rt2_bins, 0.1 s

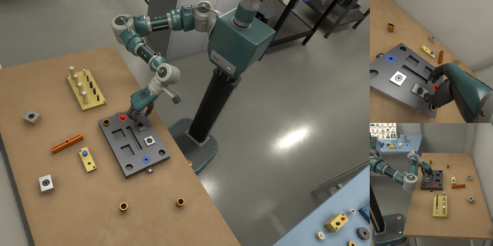R 485 -70 115, 0 1 -100, 96 -27 0, 36, tips 15 21 124, 23 72 125, 6 72 125, -10 41 60, -22 40 55. Base. Camera 930 325 980, -53 -24 -81, -65 73 21

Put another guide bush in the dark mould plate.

0 128 128 130 127 128 128 159 128 128 128 128 128 128 128 128 128 128 128 130 128 128 129 128 128 128
